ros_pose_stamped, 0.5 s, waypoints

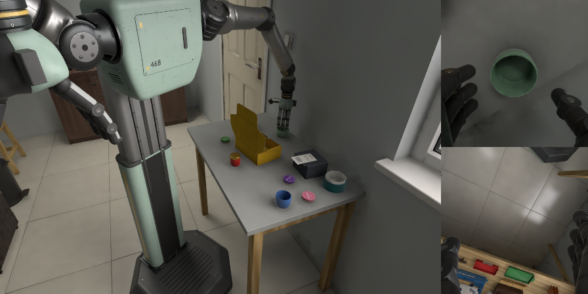R 411 -439 606, 0 0 -100, 0 100 0, 126, tips 0 -75 145, 23 74 147, 0 74 147, -23 74 147. L 152 749 94, 0 0 -100, -36 93 0, 88, tips 0 54 145, 23 -53 147, 0 -52 147, -23 -52 147. Base. Camera 770 -519 788, -56 64 -53, 77 64 -3
right_pose: {position: {x: 0.4111, y: -0.4385, z: 0.6063}, orientation: {x: 0.000, y: -1.000, z: 0.000, w: 0.001}}
right_gripper: {position: 0.1261}
right_thumb: {thumb_x: 0.0000, thumb_y: -0.0753, thumb_z: 0.1451}
right_index: {index_x: 0.0230, index_y: 0.0736, index_z: 0.1467}
right_middle: {middle_x: 0.0000, middle_y: 0.0736, middle_z: 0.1467}
right_ring: {ring_x: -0.0230, ring_y: 0.0736, ring_z: 0.1467}
left_pose: {position: {x: 0.1516, y: 0.7493, z: 0.0943}, orientation: {x: 0.182, y: -0.983, z: 0.000, w: 0.001}}
left_gripper: {position: 0.0879}
left_thumb: {thumb_x: 0.0000, thumb_y: 0.0536, thumb_z: 0.1454}
left_index: {index_x: 0.0230, index_y: -0.0526, index_z: 0.1469}
left_middle: {middle_x: 0.0000, middle_y: -0.0520, middle_z: 0.1469}
left_ring: {ring_x: -0.0230, ring_y: -0.0523, ring_z: 0.1468}
base: {forward: 0.0000, left: 0.0000, turn_left: 0.000}

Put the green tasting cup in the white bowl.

right_pose: {position: {x: 0.4111, y: -0.4383, z: 0.6064}, orientation: {x: 0.000, y: -1.000, z: 0.000, w: 0.000}}
left_pose: {position: {x: 0.1504, y: 0.7463, z: 0.0546}, orientation: {x: 0.182, y: -0.983, z: 0.000, w: 0.001}}
left_gripper: {position: 0.0791}
left_thumb: {thumb_x: 0.0000, thumb_y: 0.0486, thumb_z: 0.1454}
left_index: {index_x: 0.0230, index_y: -0.0477, index_z: 0.1468}
left_middle: {middle_x: 0.0000, middle_y: -0.0471, middle_z: 0.1469}
left_ring: {ring_x: -0.0230, ring_y: -0.0463, ring_z: 0.1468}
